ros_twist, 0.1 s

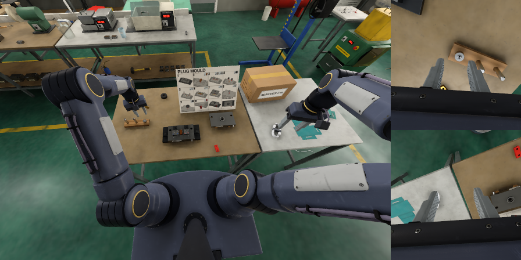R 290 -427 318, 0 0 -100, 27 96 0, 58. L 560 282 141, 0 0 -100, -30 95 0, 38. Base. Camera 39 -7 786, 50 -4 -86, -9 -100 0

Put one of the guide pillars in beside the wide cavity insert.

right_twist: {linear: {x: 0.001, y: 0.004, z: 0.001}, angular: {x: 0.00, y: 0.00, z: 0.00}}
right_gripper: {position: 0.058}
left_twist: {linear: {x: 0.041, y: 0.201, z: -0.024}, angular: {x: -0.04, y: 0.00, z: 0.19}}
left_gripper: {position: 0.038}
cmd_vel: {linear: {x: 0.000, y: 0.000}, angular: {z: 0.00}}
